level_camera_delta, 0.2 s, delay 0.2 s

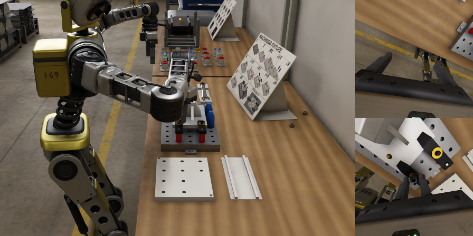R 16 592 1318, 0 100 0, 82 0 -57, 26. L -111 508 1790, 0 100 0, 21 0 -98, 110. Base. Camera 690, 1 41 91, 100 -2 0

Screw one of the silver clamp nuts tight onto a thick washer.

R500500500500391500500 L500500500 B500500500
